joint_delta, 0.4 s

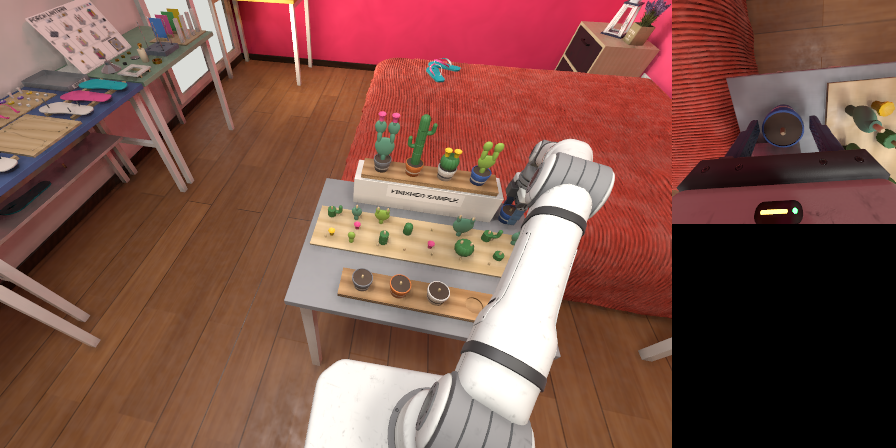R joints 24 67 53 0 60 -111, 723 -291 40, 0 0 -100, -100 5 0, 72. Torso joints 505. Base. Camera 0 162 752, 63 10 -77, 16 -99 0

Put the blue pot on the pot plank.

R499504495500501501500 B500500500
